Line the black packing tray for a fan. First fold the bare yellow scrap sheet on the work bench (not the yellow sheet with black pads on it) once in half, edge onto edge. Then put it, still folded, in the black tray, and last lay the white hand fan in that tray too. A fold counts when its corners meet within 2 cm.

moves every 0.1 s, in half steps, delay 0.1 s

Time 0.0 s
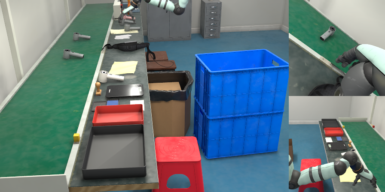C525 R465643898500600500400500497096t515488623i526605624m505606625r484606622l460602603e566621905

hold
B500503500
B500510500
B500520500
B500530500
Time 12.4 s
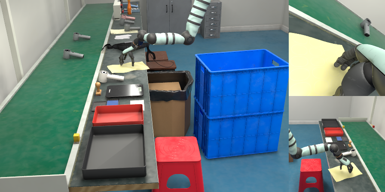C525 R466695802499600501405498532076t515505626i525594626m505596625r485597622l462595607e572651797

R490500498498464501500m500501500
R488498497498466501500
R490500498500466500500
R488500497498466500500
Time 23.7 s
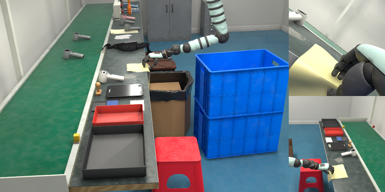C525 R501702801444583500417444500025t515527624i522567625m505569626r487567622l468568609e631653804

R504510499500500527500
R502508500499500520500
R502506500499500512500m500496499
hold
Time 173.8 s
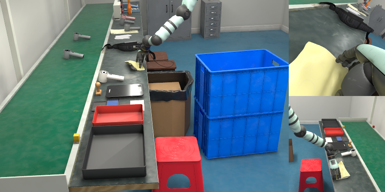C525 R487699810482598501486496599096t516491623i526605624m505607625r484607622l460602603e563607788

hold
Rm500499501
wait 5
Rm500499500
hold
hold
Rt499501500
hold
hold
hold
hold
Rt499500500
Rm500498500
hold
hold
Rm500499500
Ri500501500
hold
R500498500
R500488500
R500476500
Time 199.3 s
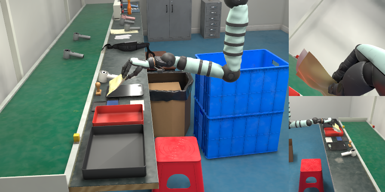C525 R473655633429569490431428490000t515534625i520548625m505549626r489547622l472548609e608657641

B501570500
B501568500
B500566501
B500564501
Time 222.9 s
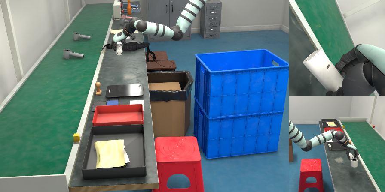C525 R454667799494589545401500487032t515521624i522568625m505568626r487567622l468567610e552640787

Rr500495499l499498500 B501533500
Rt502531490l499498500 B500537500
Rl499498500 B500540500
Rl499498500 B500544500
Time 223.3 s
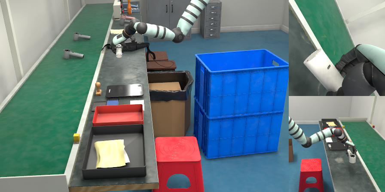C525 R454667783494589545401500487032t515521624i522568625m505568626r487567622l468567610e552640773

Rl499498500 B500548501
Rl498498499 B500552501
Rl498498499 B501555500
Rl498499500 B501557500
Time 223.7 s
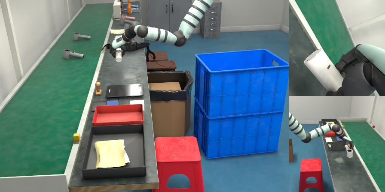C525 R455667761494589545401500487032t515521624i522568625m505568626r487567622l468566609e553640752

Rm500487494l498501500 B501559500
Rl498500500 B500562500
Rl498500500 B500565500
Rl498500500 B501567500
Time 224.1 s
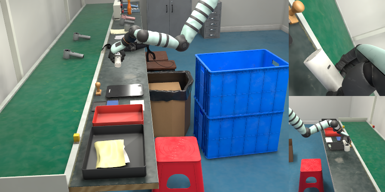C525 R456667735494589545401500487032t515521624i522568625m505568625r487567622l468567609e553640726

Rm500487495l498500500 B501568500
Rl498500500 B501571500
Rr500495498l497500500 B500572501
Rl497500500 B500572501
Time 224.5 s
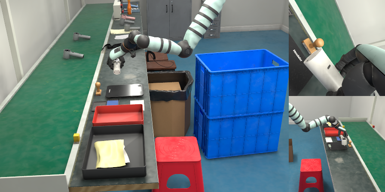C525 R456667703494589545401500487032t515521624i522568625m505568625r487567622l468567609e554640695

Rl497500500 B501573500
Rt502531491r500496499l497500500 B501574500
Rl497500500 B501574500
Rl497500500 B501574500
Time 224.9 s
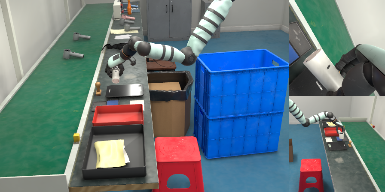C525 R457667671494589545401500487032t515521624i522568625m505568625r487567622l468568609e556640663

B501573500
B500573500
B500573500
B501572501
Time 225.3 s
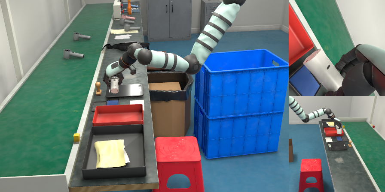C525 R459667638494589545401500487032t515521624i522568625m505568625r487567622l467568609e557640630

B501570501
B501567500
B501566500
B501564500
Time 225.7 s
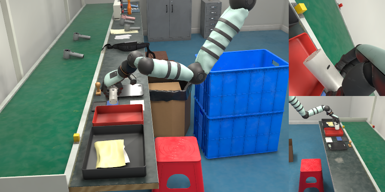C525 R460667607494589545401500486032t515521624i522568625m505568625r487567622l467568609e558640599

B500562500
B500559500
B501556500
B501553500
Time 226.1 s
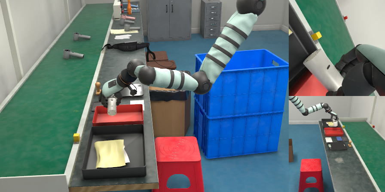C525 R461667580494589545401500486032t515521624i522568625m505568625r487567622l467568609e559640571

B501550500
B500546500
Rt503531490i499487496l500499500 B500543501
B500539501
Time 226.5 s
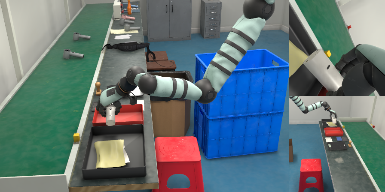C525 R461667558494589545401500486032t515521624i522568625m505568625r487567622l467568609e559640549

B501535500
B501531500
B500527500
B500523500
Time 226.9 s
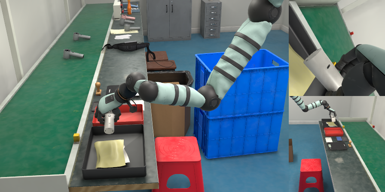C525 R462667543494589545401500486031t516522624i522568625m505568625r487567622l468568609e560640533

B500519500
B500515500
B500510500
B500505500
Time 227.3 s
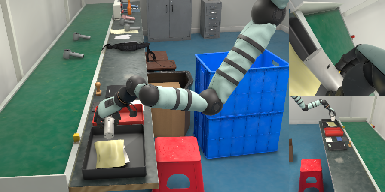C525 R462667535494589545401500486031t516522624i522568625m505568625r487567622l468568609e560640524

hold
hold
hold
hold
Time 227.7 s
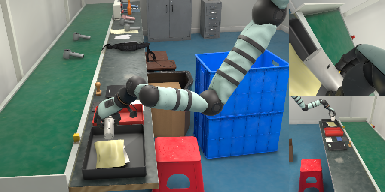C525 R462667535494589545401500486031t516522624i522568625m505568625r487567622l468568609e560640523

R513516497502502500500
R526532494504502501500
R537546492506502501500
R537550492506504501500
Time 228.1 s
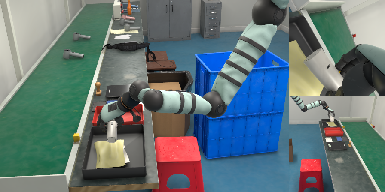C525 R466672534494588546401500487031t516522624i522568625m505568625r487567622l468568609e563642523

R534544494504504501500
R526532494504502501500
R513518497
hold
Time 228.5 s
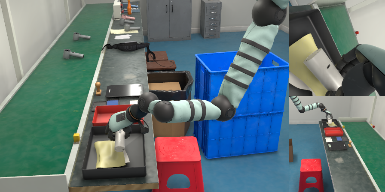C525 R473681533495587549401500490031t516522624i522568625m505568625r487567622l468568609e572647524

hold
hold
R498520500t501530490m500487494l500499500
R498538500
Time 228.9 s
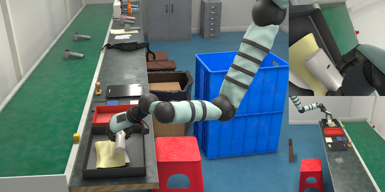C525 R472681533494587549401500490031t516522624i522568625m505568625r487567622l468568609e573647524

R503536503
R503524505500498500500
R504516507500494500500
R506510510500494500500
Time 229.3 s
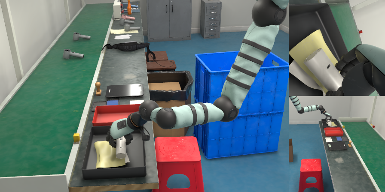C525 R473689533494587549401500488031t516522624i522568625m505568625r487567622l468567609e575649526

R506510510500494500500
R504508507500494500500
R506508508500494500500
R506510508500494500500
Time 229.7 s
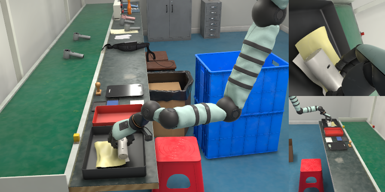C525 R474691535492587549401500484031t516522624i522568625m505568625r487567622l468567609e579650528

R503506507
hold
hold
hold
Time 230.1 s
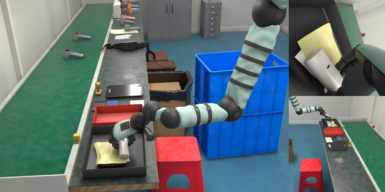C525 R475692536491587549402500482031t516522624i522568625m505568625r487567622l468567609e581651530

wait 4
R501502504
R500502510
R500502516
R500500516500498502500
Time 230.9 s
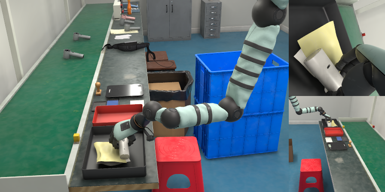C525 R475692537491587549402500482031t516522624i522568625m505568625r487567622l468567609e581652530

R503500515
R503500515500498500500
R500500510
hold
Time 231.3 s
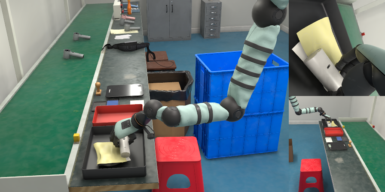C525 R475693541490587548402500480031t516522624i522568625m505568625r487567622l468567609e583652532

hold
hold
R499476496t500530491i500487497l500499500
R500458490
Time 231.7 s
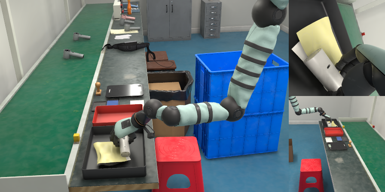C525 R475692541490587549402500480031t516522624i522568625m505568625r487567622l468567609e583652532

R497464469
R499484452
R500506457
R500522475
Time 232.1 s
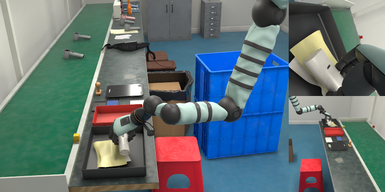C525 R475686534490587548402500480031t515521624i522568625m505568625r487567622l468567609e580651529

R502526492
R500524498
R500520500
R500514502
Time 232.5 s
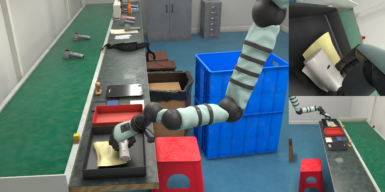C525 R475692532490587549402500480031t515521624i522568625m505568625r487567622l468567609e581651528

R500508500
hold
hold
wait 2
R503502505500498500500
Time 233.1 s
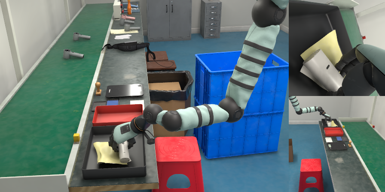C525 R475693532490587549402500480031t514521624i522567625m505568625r487567622l468567609e581651529

R505502514
R504502517498498500500
R502500517498498500500
R503500515500496500500
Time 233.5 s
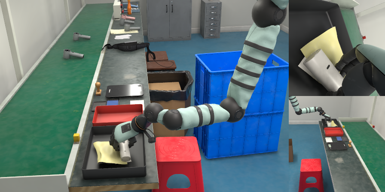C525 R475693535489587549402500479031t514521624i522567625m505568625r487567622l468567609e583652530

R503500515
hold
hold
Rt502531490i500488496m500487495l499499500
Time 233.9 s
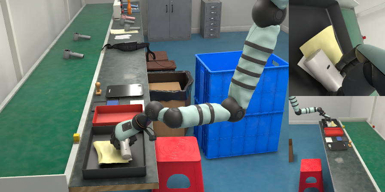C525 R476693537489587549403500477031t514521624i522567625m505568625r487567622l468567609e584653532

hold
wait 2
R498486501
R497474503500502500500
R490478506500506500500
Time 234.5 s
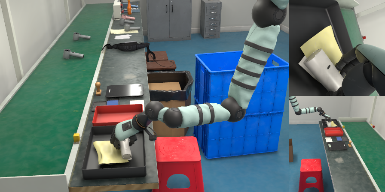C525 R476692537489587549403500477031t515521624i522567625m505568625r487567622l468567609e584652531

R488492509500508500500
R492504508500506500500
R497512503
R500516500
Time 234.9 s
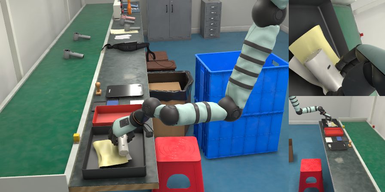C525 R474690539491587549402500482031t515521624i522567625m505568625r487567622l468567609e581651531

R500516500
hold
R500502500
hold
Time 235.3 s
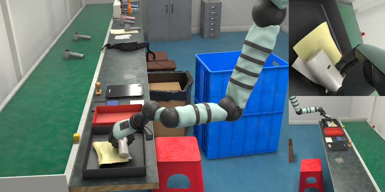C525 R474693539491587549402500482031t515521624i522567625m505568625r487567622l468567609e581652531

Rt503531490i500488497r500496499l499499500
Ri500488497r500496499l499499500
Ri500488497r500496499l499499500
R500502502t501525493i500490497m500490496r500497499l499499500
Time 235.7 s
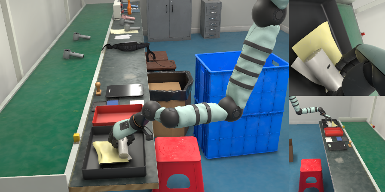C525 R474693539491587549402500482031t516522624i522568625m505568625r487567622l468567609e581652531

Rt500510498i500496499m500496499r500499500
R500500500t500499500i500501500m500501500r500501500l500501500
hold
Rr500501500l500502500
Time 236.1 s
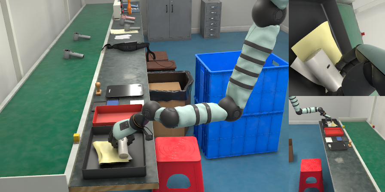C525 R474693539491587549402500482034t516520624i522569625m505569625r487567622l468567609e581652531

Rt500500499i500501500m500501500r500501500
Rt500498500i500503500m500503500r500503500l499503500
Rt500495500i501507500m500507500r499508500l498508500
Rt500493500i501509500m500509500r499511500l498510500
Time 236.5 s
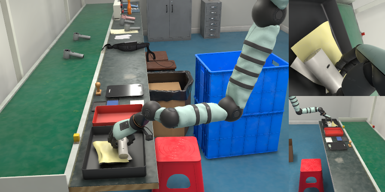C525 R474693539491587549402500482039t516518624i523572625m505572625r487570622l467570609e581652531

Rt500495500r499509500
Rt500498500l499505500
hold
Ri500501500
Rt500501500
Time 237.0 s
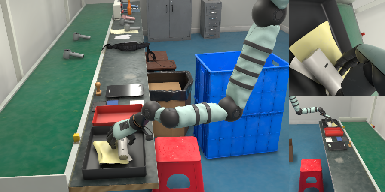C525 R474693539491587549402500482052t516513624i524580625m505580625r486581622l465581609e581652531

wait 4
R502482490
R505462481
R508450475494494499500
R517446481487488495500
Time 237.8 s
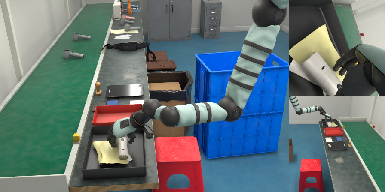C525 R474689537490587549402499482052t516513624i524580625m505580625r486581622l465581609e580651530

R526438486481484493500
R526430486477480493500
R524438487479480493500
R518454492483484494500
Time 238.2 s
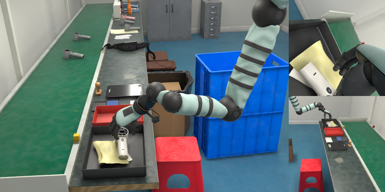C525 R479675532489593536405500470052t516513624i524580625m505580625r486581622l465581609e580651531

R511476496491492496500
hold
hold
hold
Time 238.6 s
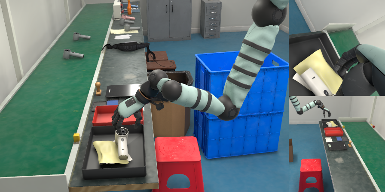C525 R481669531488595527407499463052t516513624i524580625m505580625r486581622l465581609e578650531

hold
hold
R498500500498498501500t499504500i500497500m500497500r500496500l501495500
R500502498t499507500i499493500m500493500r501493500l502492500
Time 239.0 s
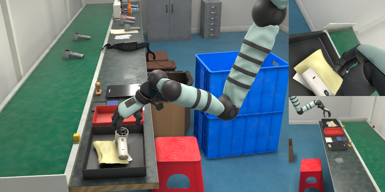C525 R481669531489596527407500463052t515513624i524580625m505580625r486581622l465580609e577650531

Rt500510500i499490500m500490500r501490500l502490500
Rt500511500i499489500m500489500r501490500l502490500
Rt500510500i499493500m500495500r500495500l501495500
Rt500503500i500496500m500495500r500494500l501496500
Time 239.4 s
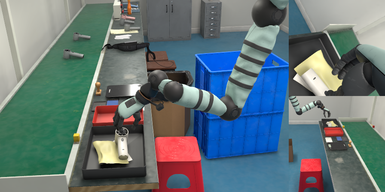C525 R481669530488596526407499462028t515525624i522568625m505568625r487569622l468568609e580652533

Rt500503500i500497500m500496500
Rm500499500
Rt501500500i500499500m500499500
R500500502501498504500t500501500
